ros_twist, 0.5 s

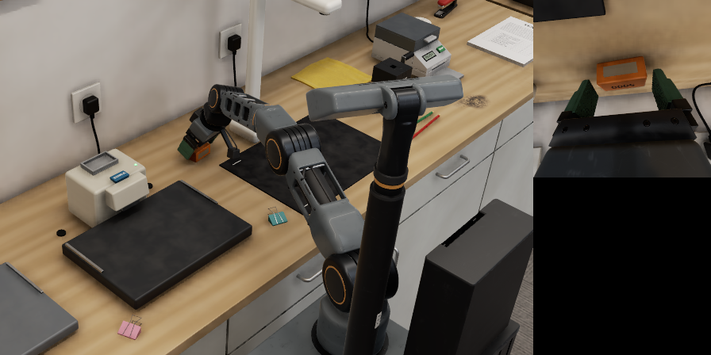R 732 -215 33, 47 6 -88, -13 99 0, 86. Camera -565 1057 1245, 52 -62 -58, -74 -67 6

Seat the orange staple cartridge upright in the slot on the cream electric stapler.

twist: {linear: {x: 0.000, y: 0.000, z: -0.001}, angular: {x: 0.00, y: 0.00, z: 0.00}}
gripper: {position: 0.046}
